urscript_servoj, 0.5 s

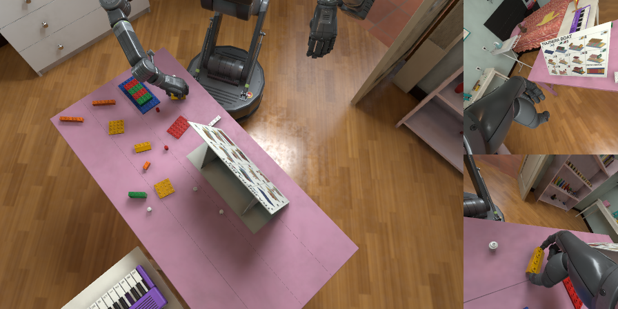R joints 79 25 -87 72 112 -68 -76, 493 -48 30, 0 0 -100, -39 92 0, 38, tips 15 11 124, 16 83 125, 6 44 69, -10 40 60, -21 39 55. L joints 94 80 -39 112 81 -108 39, 391 429 408, 0 -1 -100, -97 -25 0, 26, tips 15 -26 124, 21 -67 126, 4 -67 125, -12 -68 122, -28 -70 109. Torso joints 220. Base. Camera 1140 393 1223, -35 -10 -93, -33 94 3
servoj([1.3707, 0.4429, -1.5268, 1.2595, 1.9628, -1.1800, -1.3278]) # right
rq_move(155) # right
set_thumb([0.015, 0.011, 0.124]) # right
set_index([0.016, 0.083, 0.125]) # right
set_middle([0.006, 0.044, 0.069]) # right
set_ring([-0.010, 0.040, 0.060]) # right
set_little([-0.021, 0.039, 0.055]) # right
servoj([1.6436, 1.3913, -0.6845, 1.9564, 1.4159, -1.8901, 0.6793]) # left
rq_move(186) # left
set_thumb([0.015, -0.026, 0.124]) # left
set_index([0.021, -0.067, 0.126]) # left
set_middle([0.004, -0.067, 0.125]) # left
set_ring([-0.012, -0.068, 0.122]) # left
set_little([-0.028, -0.070, 0.109]) # left
set_torso([0.220])
set_base([0.000, 0.000, 0.0000])

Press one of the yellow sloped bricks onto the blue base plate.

servoj([1.4279, 0.4609, -1.5285, 1.3026, 1.9912, -1.2041, -1.2846]) # right
rq_move(195) # right
set_thumb([0.018, 0.045, 0.117]) # right
set_index([0.019, 0.048, 0.117]) # right
set_middle([0.006, 0.044, 0.063]) # right
set_ring([-0.010, 0.040, 0.058]) # right
set_little([-0.021, 0.040, 0.052]) # right
servoj([1.6412, 1.3922, -0.6856, 1.9571, 1.4155, -1.8875, 0.6796]) # left
set_ring([-0.012, -0.069, 0.122]) # left
